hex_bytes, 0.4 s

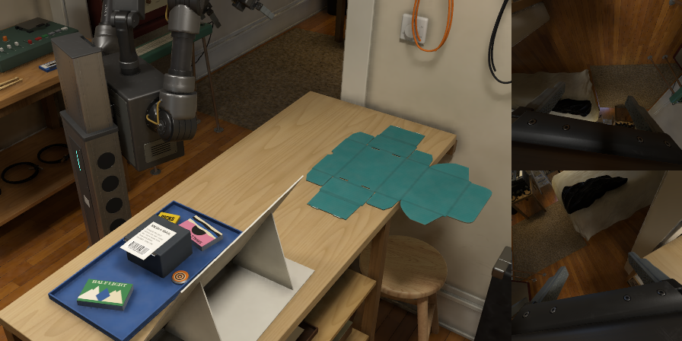R 8 761 2142, 61 67 43, 58 0 -82, 110. L -198 885 2389, 41 87 29, -58 0 82, 110. Base. Camera 1879, -1 56 83, 100 1 0

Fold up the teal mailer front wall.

8008058008008008000007F97FE8088008008000008777F351E
